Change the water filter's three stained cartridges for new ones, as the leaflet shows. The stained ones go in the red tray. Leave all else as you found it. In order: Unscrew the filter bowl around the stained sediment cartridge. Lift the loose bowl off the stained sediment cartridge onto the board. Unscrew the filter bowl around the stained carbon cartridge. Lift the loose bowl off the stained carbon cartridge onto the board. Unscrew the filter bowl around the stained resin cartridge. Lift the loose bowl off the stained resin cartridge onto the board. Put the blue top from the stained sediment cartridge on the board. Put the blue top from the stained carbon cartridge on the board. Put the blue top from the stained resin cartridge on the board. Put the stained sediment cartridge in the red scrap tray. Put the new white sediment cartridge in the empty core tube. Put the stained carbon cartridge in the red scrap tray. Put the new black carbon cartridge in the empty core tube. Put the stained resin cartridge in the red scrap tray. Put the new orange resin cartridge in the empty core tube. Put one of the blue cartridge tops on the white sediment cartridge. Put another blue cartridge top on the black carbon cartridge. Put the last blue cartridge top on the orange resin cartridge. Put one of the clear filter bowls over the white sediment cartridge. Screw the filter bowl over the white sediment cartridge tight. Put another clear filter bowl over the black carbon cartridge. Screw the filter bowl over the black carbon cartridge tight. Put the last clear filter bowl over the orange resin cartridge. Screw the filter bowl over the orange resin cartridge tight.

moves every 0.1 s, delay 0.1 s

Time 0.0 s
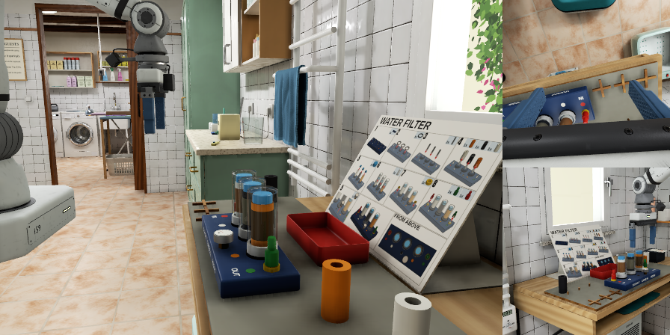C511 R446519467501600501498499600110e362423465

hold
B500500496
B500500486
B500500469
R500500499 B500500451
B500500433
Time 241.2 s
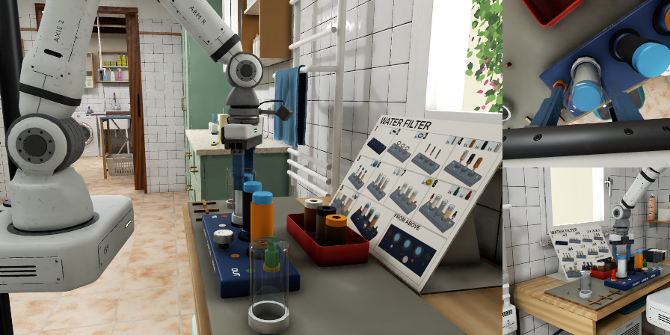C511 R497546447498600500469499405060e429426439

hold
hold
hold
hold
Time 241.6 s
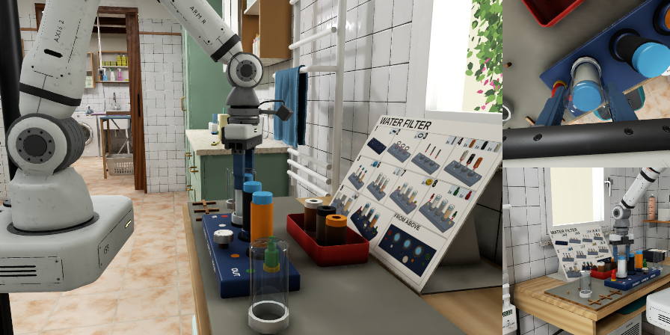C511 R497546447498600500469499405051e429426439

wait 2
R500500500500523500500
R500500500500545500500
R500500500500554500500
R500500500500554500500
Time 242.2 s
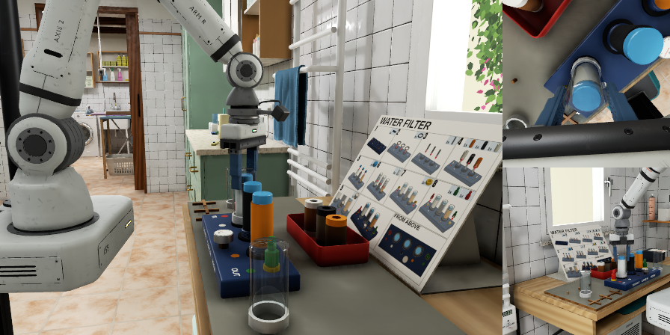C511 R497547447498600500440499420051e429426439

R500500500499554500500
R500500499499555500500
R499500499499555500500
R499500499499554500500
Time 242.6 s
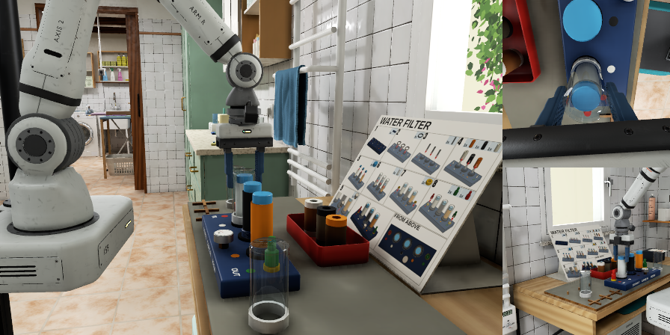C511 R496547447499600502400499498051e429426439

R499500499499554500500
R499500499500554500500
R499500499500554501500
R499500499500555501500
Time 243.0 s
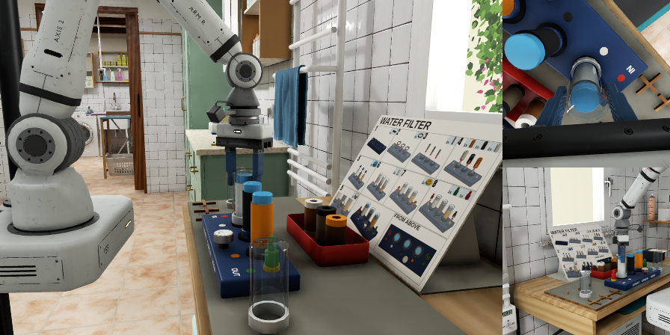C511 R496547448500600502422499562051e429426439

R499500499500555501500
R499500500500554501500
R499500500500554501500
R499500500500555501500
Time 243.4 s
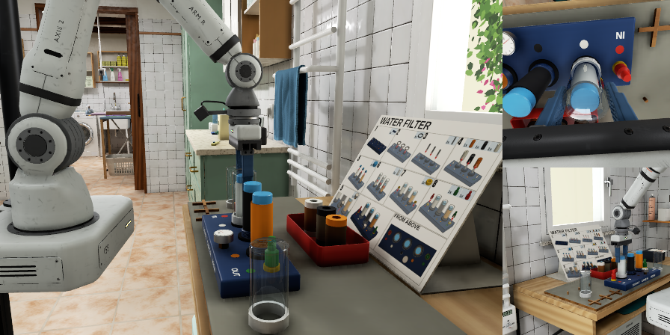C511 R496547449501600501501499600051e429426439

R500500499500555501500
R500500499500554501500
R499500499500554501500
R499500499500553501500
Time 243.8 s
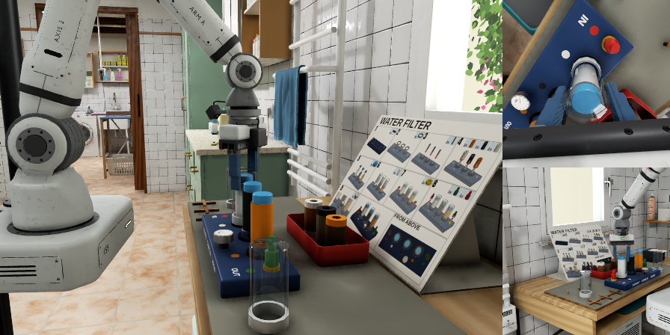C511 R497547449502600500573499569051e429426439

R499500500500546501500
R500499500500538500500
R500499500500535500500
R500500500500533500500
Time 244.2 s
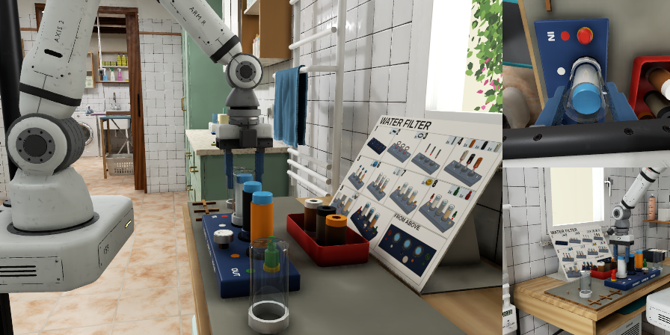C511 R498547449501600499598499518051e429426439

R500500500501522500500
hold
R500500500500504500500
hold
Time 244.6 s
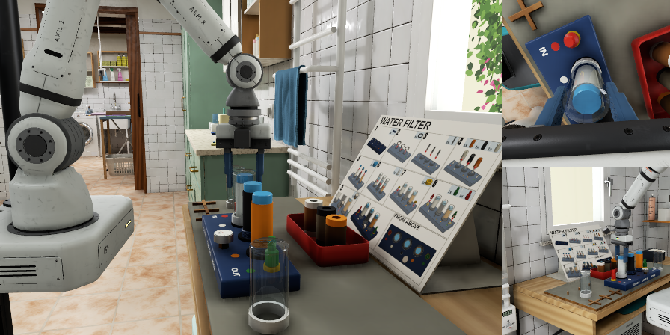C511 R498547449501600499599499488052e429426439

hold
R500500499500512500500
R500499499500523500500
R500499499500528500500
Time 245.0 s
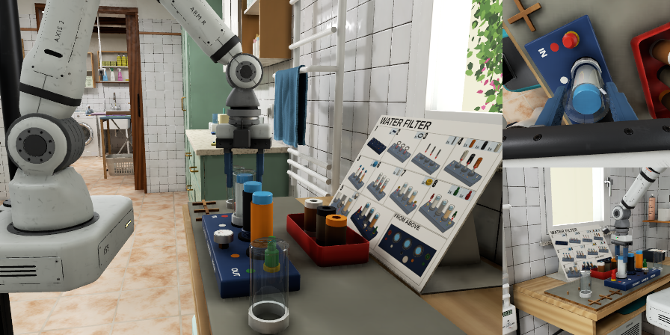C511 R498547449500600499598499482052e430426439

R500499500500529500500
R500499500500530500500
R500500500500528500500
R499500500500519500500
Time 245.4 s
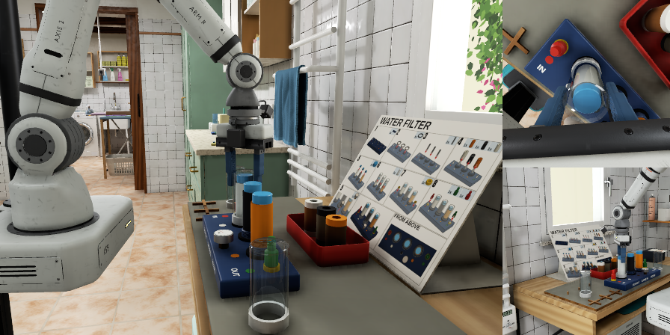C511 R498547448500600499582499442052e429426439

hold
hold
hold
R500500500500502501514
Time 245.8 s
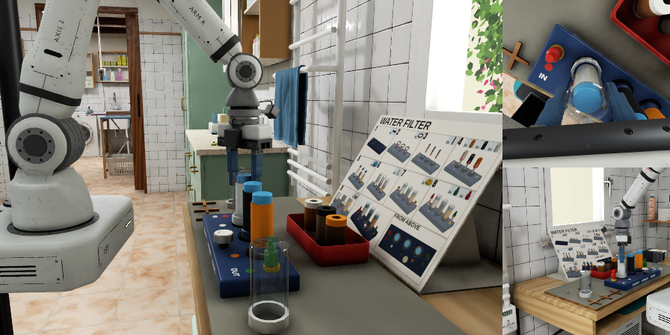C511 R498547448500600499575499434051e429426439

R500500500500501501512
R500500500500501500500
hold
hold
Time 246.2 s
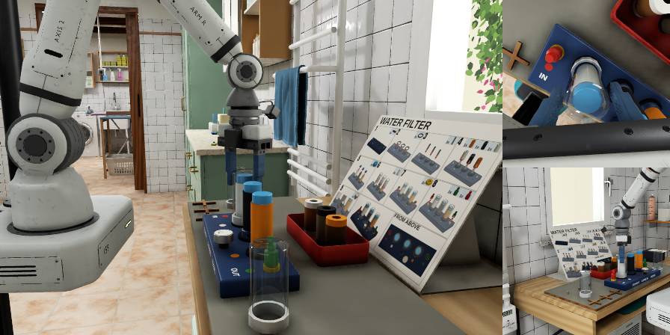C511 R498547448500600499575499434063e429426439

hold
R500497500500496500500
R500494501500489500500
R500490500500483500500
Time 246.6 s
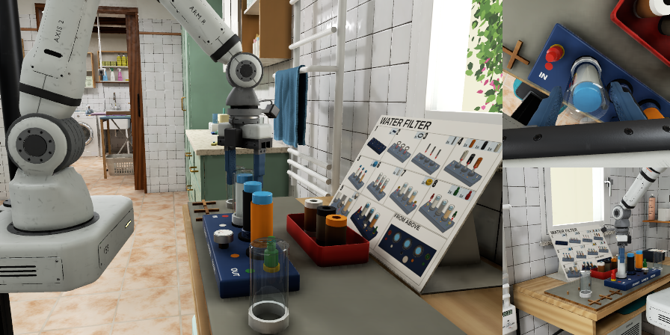C511 R498546448500600499577499437063e429426439

R500488499500481500500
R499485499500481500500
R500483501500481500500
R500484502500481500500
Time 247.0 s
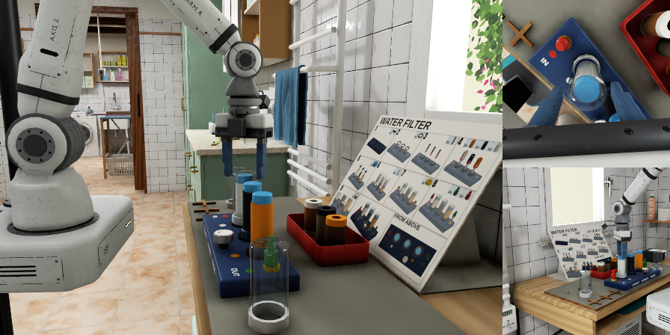C511 R498541448500600499592499460063e426425438

R500487502500481500500
R500490503500481500503
R500492507500481500500
R499493511500481501500
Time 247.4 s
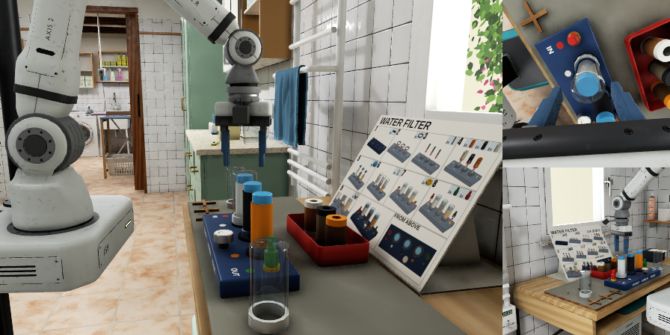C511 R498535450501600499599499488063e422425438

R498494515500481501500
R497496519500481500500
R497498521500481500500
R497500523500481500500
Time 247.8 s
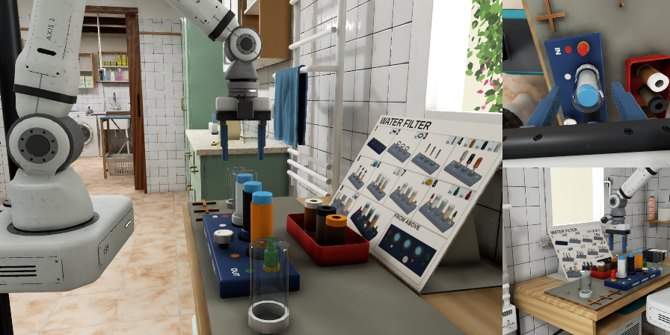C511 R497533458501600499598500520066e421424440

R498501524501481500500
R499502524501481500500
R498503523500481500500
R498503522500481500500
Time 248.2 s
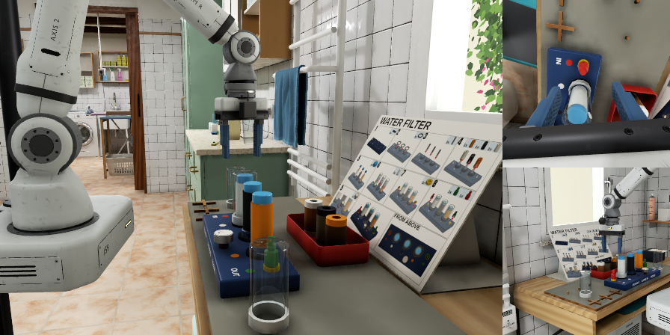C511 R496534467501600499590499543066e422425442

R497503522501481500500
R497503523501481500500
R497503524500481500500
R497502525500481500500
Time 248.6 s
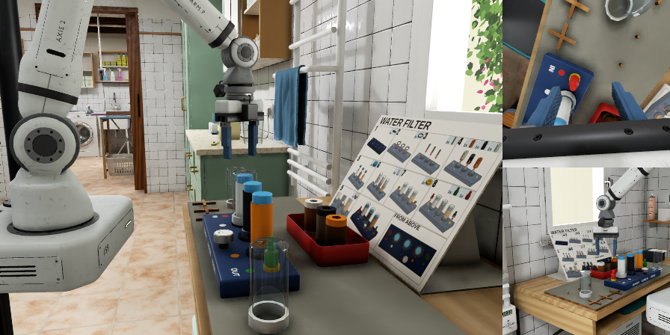C511 R494535477501600500574499567066e424425444

R498501525500481500500
R498501524500481500500
R497503523501482500500
R496503522501482500500
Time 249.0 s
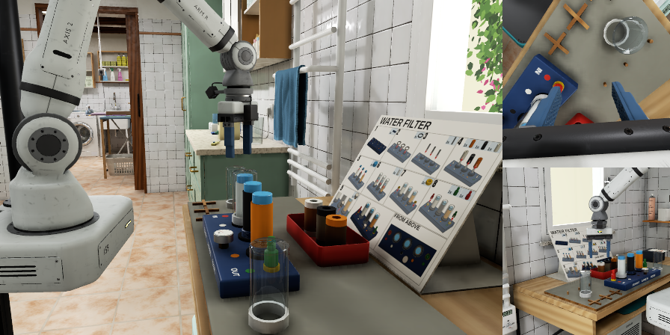C511 R493536488501600500552500585066e426426448

R496503522500481500500
R496504523500481500500
R497505523500481500500
R497505521501481500500
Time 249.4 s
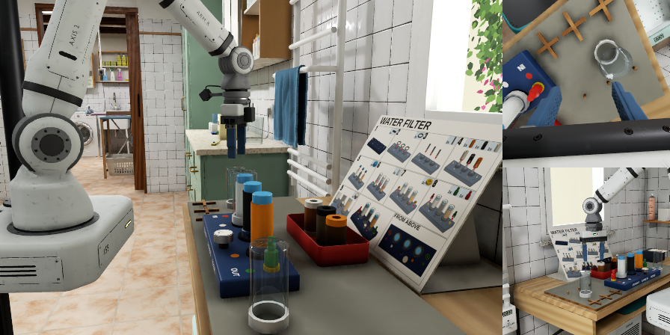C511 R491538498501600500523500597066e428428454

R497506520501481500500
R498507518500481500500
R498507516500481500500
R499508511500481500500
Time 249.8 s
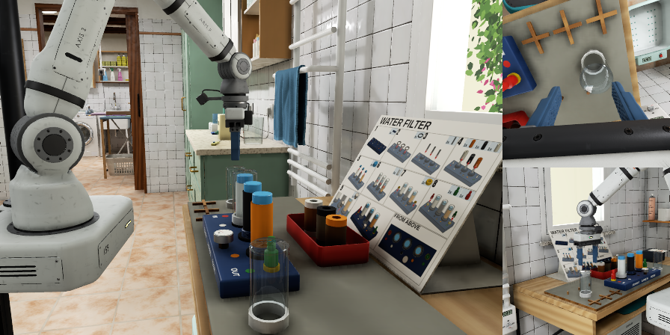C511 R490540505501600501498499600066e430429457

R499507507500481500500
R500506503500485500500
R500503501
hold
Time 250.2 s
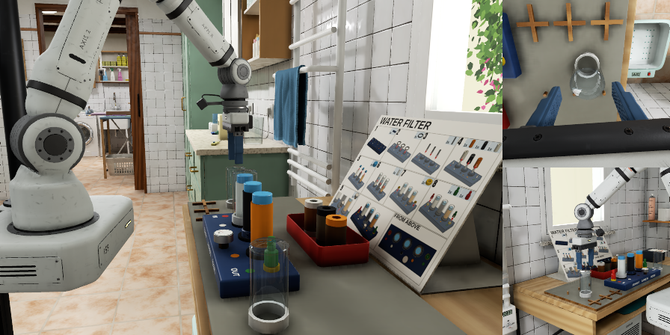C511 R489543508501600501474500597066e432430460

hold
R499512501
R499524502
R500529502
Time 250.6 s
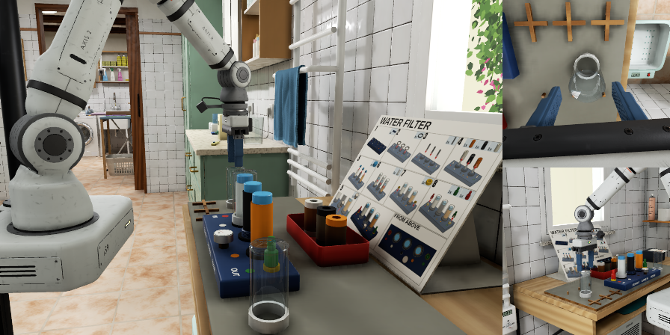C511 R489548508501600501475499597066e434432462

R501525501
R501515500
hold
hold
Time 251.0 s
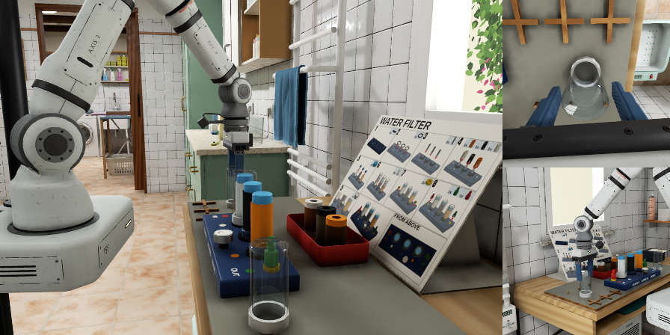C511 R489555509501600501475500597066e438434465

R499500499500500500474
hold
R500500500
hold
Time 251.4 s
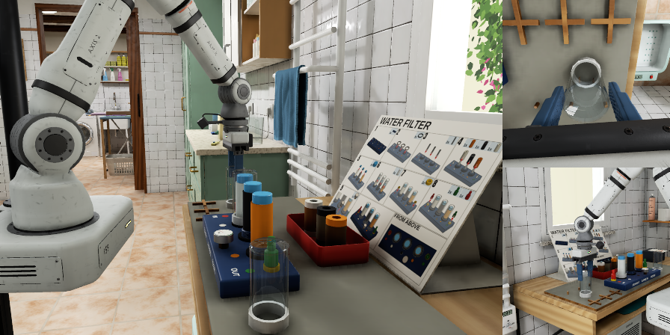C511 R489556508501600501475500597053e438434465

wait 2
R500499500
R500498500
R500495500
R500487500
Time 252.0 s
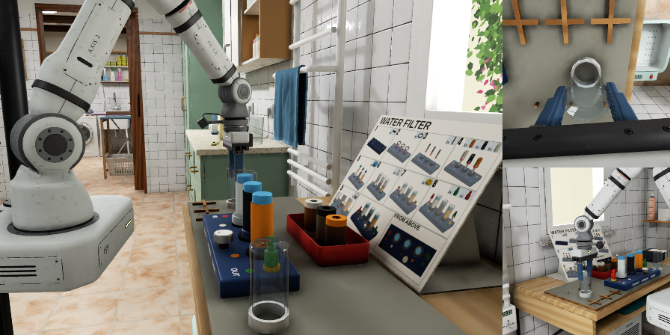C511 R489555508501600501475500597051e438434465

R500480500
R499476500
R499477500
R500485500
